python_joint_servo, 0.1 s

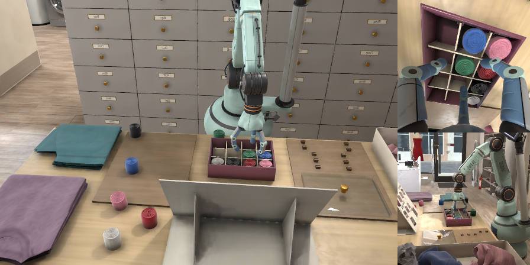R joints -7 1 126 -2 42 23, 332 43 81, 0 0 -100, 97 -25 0, 74, tips 0 -45 147, 39 22 146, -39 22 146. Torso joints 180. Base. Camera 1454 -8 822, -85 -10 -52, -12 99 -1
arm.servo_j([-0.127, 0.018, 2.205, -0.035, 0.733, 0.404])
arm.gripper.move(0.074)
arm.move_thumb(0.000, -0.045, 0.147)
arm.move_index(0.039, 0.022, 0.146)
arm.move_middle(-0.039, 0.022, 0.146)
torso.move(0.180)
base.move(0.000, 0.000, 0.000)

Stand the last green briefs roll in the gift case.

arm.servo_j([-0.156, 0.016, 2.190, -0.059, 0.764, 0.471])
arm.gripper.move(0.078)
arm.move_thumb(0.000, -0.047, 0.147)
arm.move_index(0.041, 0.023, 0.146)
arm.move_middle(-0.041, 0.023, 0.146)
